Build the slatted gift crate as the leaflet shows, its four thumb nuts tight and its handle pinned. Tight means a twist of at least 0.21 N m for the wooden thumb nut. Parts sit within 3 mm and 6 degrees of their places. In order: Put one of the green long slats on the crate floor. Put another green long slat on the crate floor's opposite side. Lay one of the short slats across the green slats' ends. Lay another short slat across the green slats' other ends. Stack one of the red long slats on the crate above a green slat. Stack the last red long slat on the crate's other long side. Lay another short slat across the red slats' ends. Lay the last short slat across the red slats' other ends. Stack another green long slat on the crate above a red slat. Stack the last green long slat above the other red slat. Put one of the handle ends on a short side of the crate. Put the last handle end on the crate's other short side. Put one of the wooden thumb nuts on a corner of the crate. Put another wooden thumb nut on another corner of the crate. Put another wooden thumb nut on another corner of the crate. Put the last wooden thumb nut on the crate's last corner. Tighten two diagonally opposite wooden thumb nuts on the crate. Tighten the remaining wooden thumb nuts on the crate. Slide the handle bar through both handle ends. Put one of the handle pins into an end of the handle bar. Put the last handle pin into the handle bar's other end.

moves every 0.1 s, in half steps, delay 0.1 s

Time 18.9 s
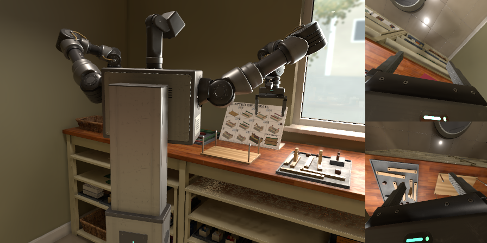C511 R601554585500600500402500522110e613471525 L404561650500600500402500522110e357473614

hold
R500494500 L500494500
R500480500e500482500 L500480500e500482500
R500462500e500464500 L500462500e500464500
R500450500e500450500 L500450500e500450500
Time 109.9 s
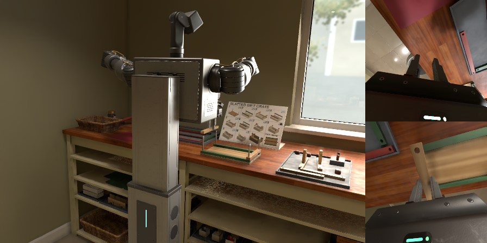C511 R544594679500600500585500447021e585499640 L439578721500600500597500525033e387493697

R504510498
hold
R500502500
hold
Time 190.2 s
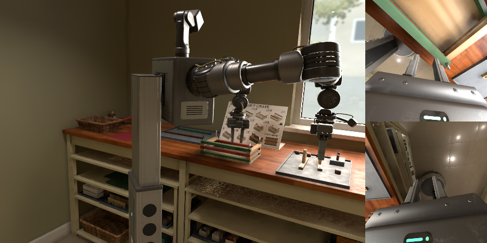C511 R625578500500600500458500409033e592494452 L572598626498600500600502494036e564497677

L476490624502546503500
L476492626500544504500
L474494628502544503500e422484587
L474494628502544503500e417488583
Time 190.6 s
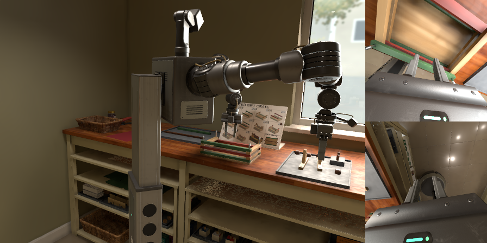C511 R625578500500600500458500409033e592494452 L567596646497600501595503468036e551494696

L475494622501546502500e410506583
L474494623501546502500e405512579
L472496624504546502500
L471494627504546502500
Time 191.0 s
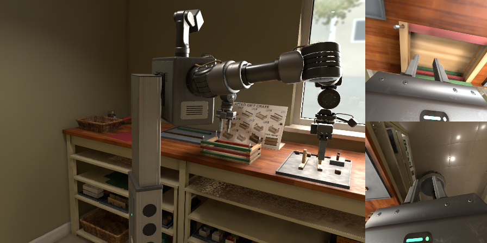C511 R625578500500600500458500409033e592494452 L563595670496600502581505442036e533494713

L473492621504546502500
L474490620503544501500
L474492620503546501500
L471490622503546501500e414512533
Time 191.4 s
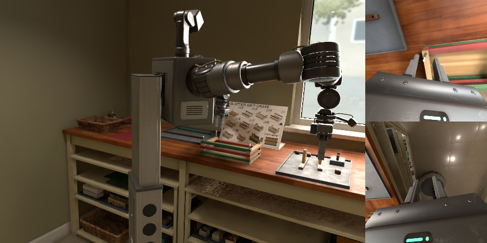C511 R625578500500600500458500409033e592494452 L557594694496600505560507420036e516494723

L469490624503546501500e418514528
L471488627503544501500
L475490625504544502500
L479492620506546501500
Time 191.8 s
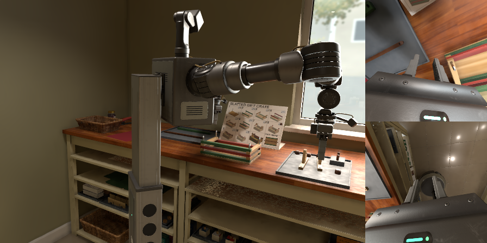C511 R625578500500600500458500409033e592494452 L551592721498600508530508405036e500496729

L482494618504546500500
L478496615504546500500e465516508
L476498619504546500500e471516506
L475504622504546500500e480524506
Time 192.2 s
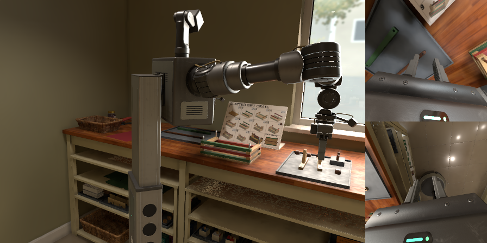C511 R625578500500600500458500409033e592494452 L547590744500600510500510400036e491498731

L475512622504546500500e493528504
L478520623504546500500e507534503
L479528620504544500500e526538500
L481544612503540498500
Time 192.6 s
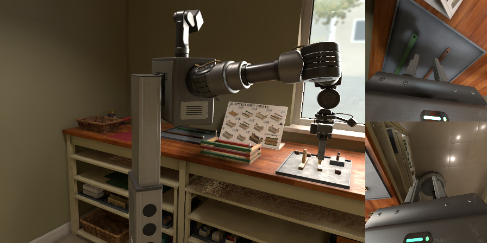C511 R625578500500600500458500409033e592494452 L542592768503599511470512405036e490503731

L481562602503538498500
L487582577503530498500
L493594549503520501500
L498584520
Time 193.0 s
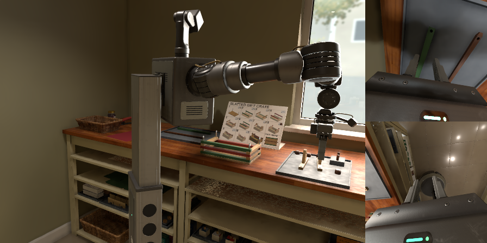C511 R625578500500600500458500409033e591494452 L538601786507599511450513414036e500513730

L500558504502504499500
L502530499
hold
hold
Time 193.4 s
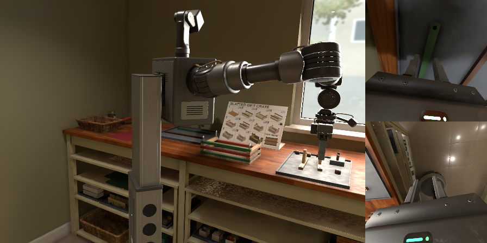C511 R625578500500600500458500409033e592494452 L537615790508599511445514418036e506523728

hold
hold
hold
L504512500
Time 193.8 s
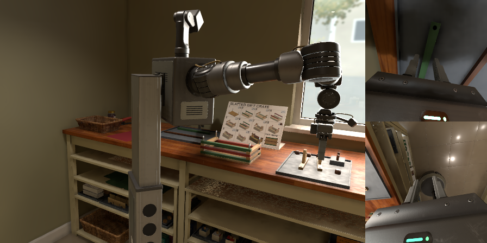C511 R625578500500600500458500409033e592494452 L537616790508599512445514418036e506524728

L506522498
L506532498
L504534500
L502532499
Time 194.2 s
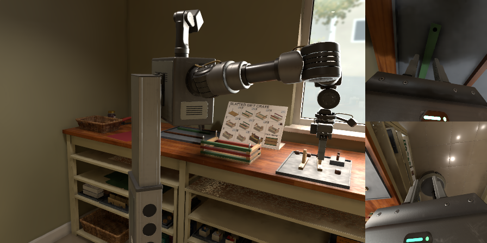C511 R625578500500600500458500409033e592494452 L538619790508599512445514418036e508527726

L499526498
L497514499
hold
hold
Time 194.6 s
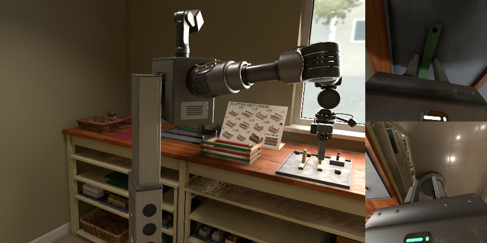C511 R625578500500600500458500409033e592494452 L538624790508599511445514418036e510532725

L500500500500500500464
hold
L500500500
hold
hold
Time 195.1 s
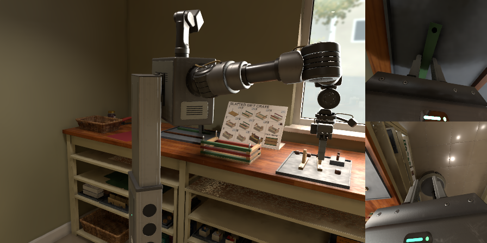C511 R625578500500600500458500409033e592494452 L538624790508599511445514418023e510532725

hold
hold
hold
L501480502
L503454501
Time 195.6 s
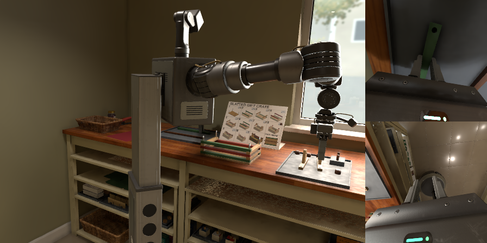C511 R625578500500600500458500409033e592494452 L538624790508599511445514418021e510532725

L502414496
L503388486
L508372476
L515374464498500501500
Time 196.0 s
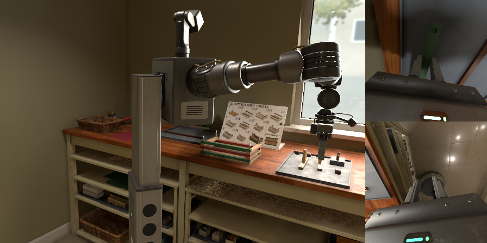C511 R625578500500600500458500409033e592494452 L539611789508599512445514418021e504519729

L522384453497500502500
L528398440
L537416420498500504500
L543434404498500504500
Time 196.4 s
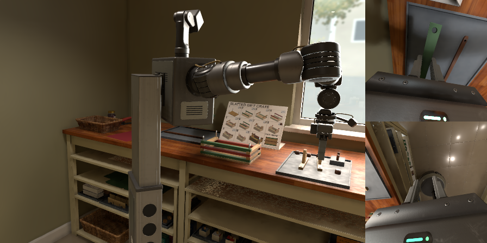C511 R625578500500600500458500409033e592494452 L543588781508599511445514418021e496503730

L549454391495498503500
L551470385
L554486383495498503500
L555498385e531486492
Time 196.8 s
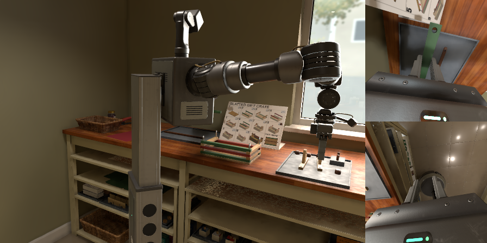C511 R625578500500600500458500409033e592494453 L553578758506599510445511417021e493498730

L555508385495500503500e546478487
L553512381e550480485
L554514383494500502500e556490484
L557516384e565498480
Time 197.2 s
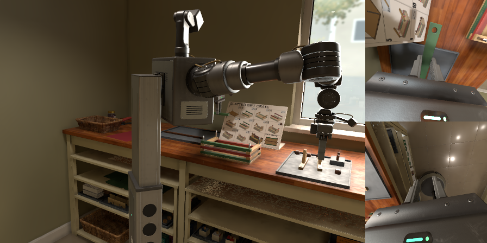C511 R625578500500600500458500409033e592494453 L563579737504600508445509417021e501494728

L559518387495498503500
L559520387
L556520387495500503500
L552522387
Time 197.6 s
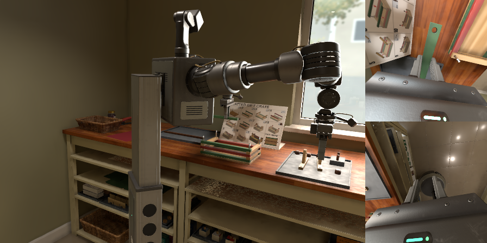C511 R625578500500600500458500409033e592494452 L574582715503600505446506416021e514494724

L549520386496500500500
L551518385496498500500e582502450
L553514389497498502500e583504445
L554516390497500502500e581510442
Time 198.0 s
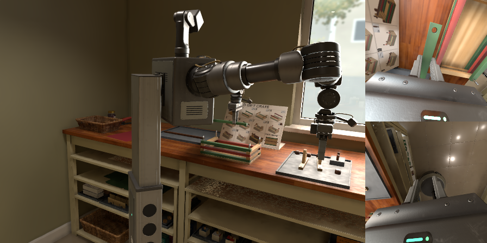C511 R625578500500600500458500409033e592494453 L583586695502600503446503416021e529496716

L554518390497500502500e578518439
L550522393497500502500e574516434
L542522409497498502500
L529524434
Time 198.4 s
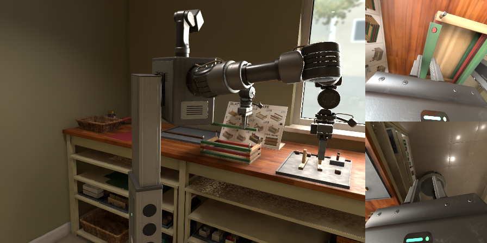C511 R625578500500600500458500409033e592494452 L594590672500600501447500415021e545498704

L517522463
L508520486
L503514501
L502508503
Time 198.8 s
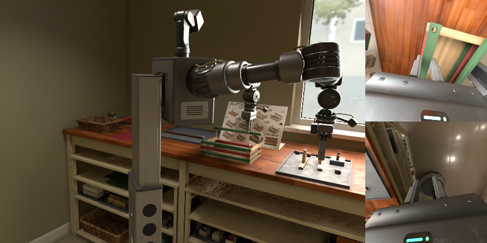C511 R625578500500600500458500409033e592494452 L598594665499600500447500415021e552502697

hold
hold
hold
hold
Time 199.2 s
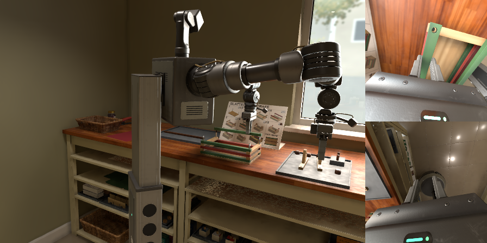C511 R625578500500600500458500409033e592494452 L598595665500600500447500415021e552502697

hold
L498512501
L499522503
L501522502
hold
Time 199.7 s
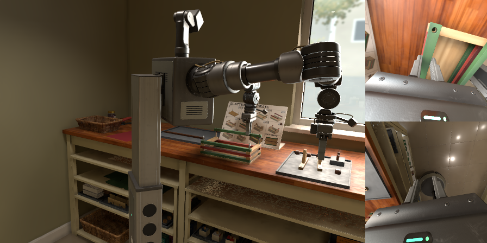C511 R625578500500600500458500409033e592494452 L598598666499600500447500415021e552504697

hold
L498498501
hold
L500516500
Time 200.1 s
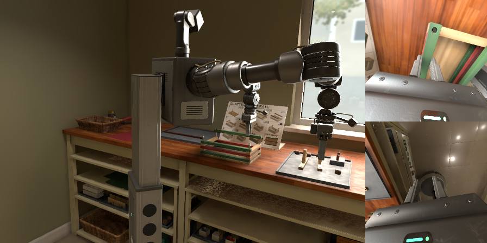C511 R625578500500600500458500409033e592494452 L598598666500600500447500415021e552505697

L502548499
L502562499
L500548500
L501522502
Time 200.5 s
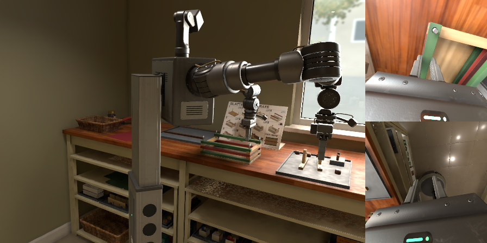C511 R625578500500600500458500409033e592494452 L598607665499600500447499415021e553509696

L498508501
hold
hold
hold
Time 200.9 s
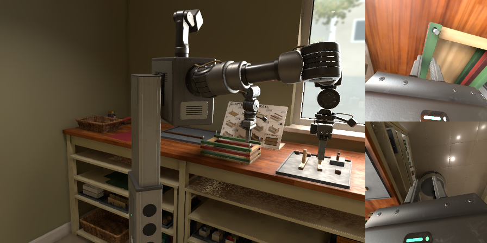C511 R624578500500600500458500409033e592494452 L598607665500600501447500415021e554511696

L498502501500500500514
L499500503500500500512
L499498503
hold
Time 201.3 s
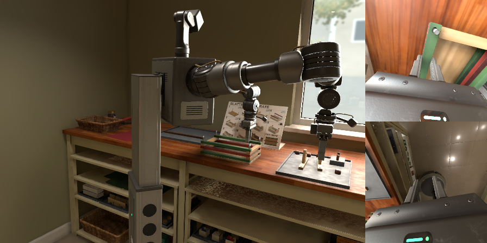C511 R625578500500600500458500409033e592494452 L598608666500600500447500415029e553511696

hold
hold
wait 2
L499486498
L499468498
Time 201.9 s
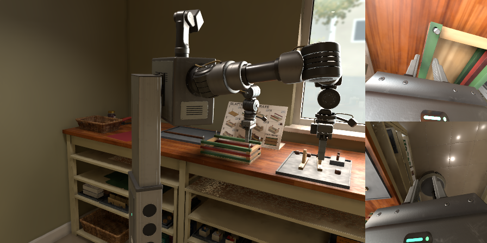C511 R625578500500600500458500409033e592494452 L598607666500600500447500415033e553511696

L499442498
L500426500
L498434501
L497456499
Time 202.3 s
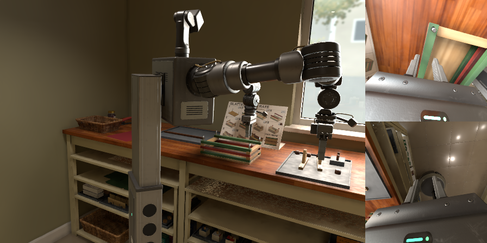C511 R625578500500600500458500409033e592494452 L598598666500600500447500415033e552505697

L497480499
hold
hold
hold
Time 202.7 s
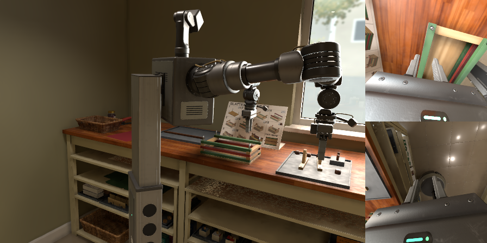C511 R625578500500600500458500409033e592494452 L598592665500600500447500415033e551501697

hold
B500500503
B500500512
B500500525
R500498504 B500500539
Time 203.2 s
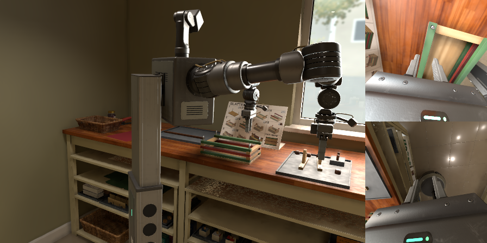C511 R625578501500600500459500409033e593494454 L597592666500600500448500415033e550501698

R500498507 L497502506 B500500550
B500500561
B500500569
R499500503 B500500575
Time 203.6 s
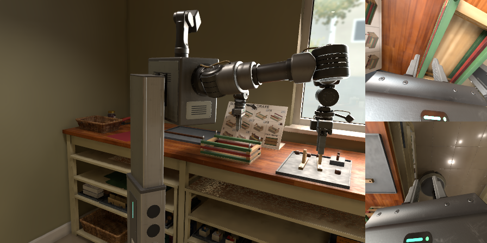C511 R634578522500600500472500404033e608494470 L583592681500600500460500408033e532501706

L498498501 B500500578
B500500580
B500500578
R500498500 B500500576
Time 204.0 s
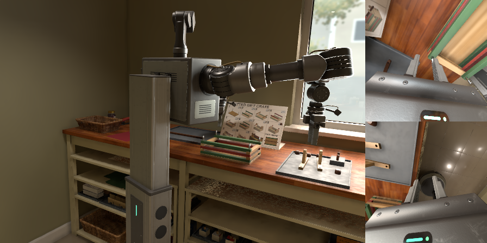C511 R641578556500600500494500400033e627494500 L556592701500600500481500402033e501501713

B500500569
B500500560
R500500496 B500500551
B500500540
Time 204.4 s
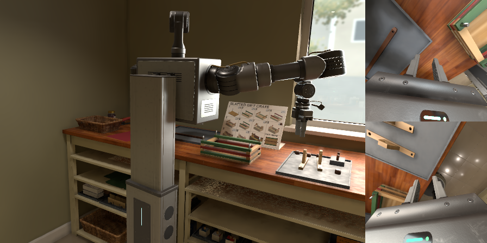C511 R640578586500600500512500401033e638494531 L530592712500600500500500400033e471501714

L502500498 B500500527
R502500496 L504500498 B500500514
R503500494
hold
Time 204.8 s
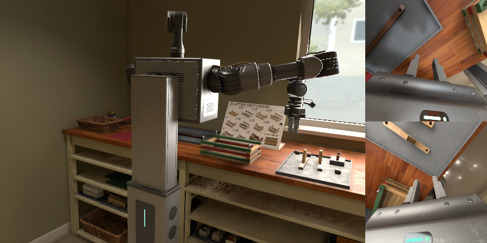C511 R638578602500600500523500403033e641494544 L515592716500600500510500401033e459501712

hold
hold
hold
hold
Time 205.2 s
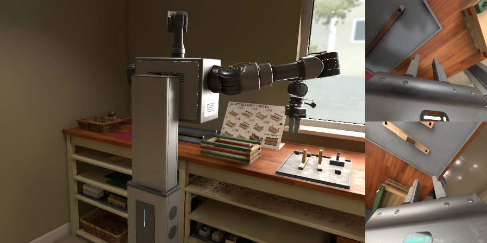C511 R638578601500600500523500403033e641494543 L516592715500600500510500401033e459501712

E490501
E466503
E432505
E398508
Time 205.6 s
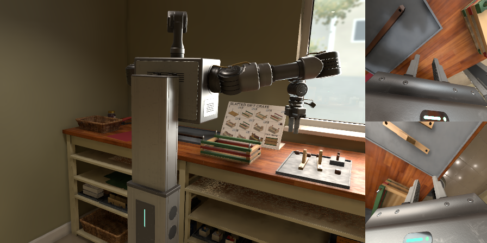C511 R638578601500600500522500403033e641494543 L516592716500600500510500401033e459501712

E372510
E356512
E354512
E366511
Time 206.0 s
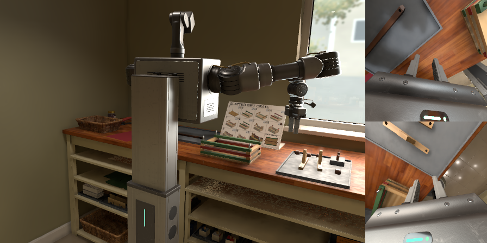C511 R638578601500600500522500403033e641494543 L516592716500600500510500401033e459501712

E390509
E424506
hold
hold
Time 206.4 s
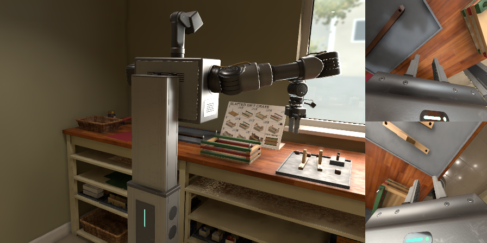C511 R638578601500600500522500403033e641494543 L516592716500600500510500401033e459501712

hold
hold
hold
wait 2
R510508507500492500500 L483496501500490500500e484488502
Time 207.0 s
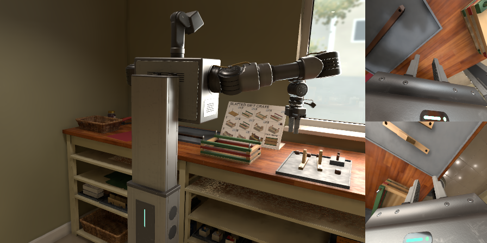C511 R638578601500600500522500403033e641494543 L516592716500600500510500401033e459501712

R522518517500482500500e501496520 L463492502500476500500e466478504
R545536533500464500500e502500540 L430486508500456500500e432476508
R563546547500452500500 L403482512500438500500e404484511
R573554553500444500500 L387482518500428500500e390478506
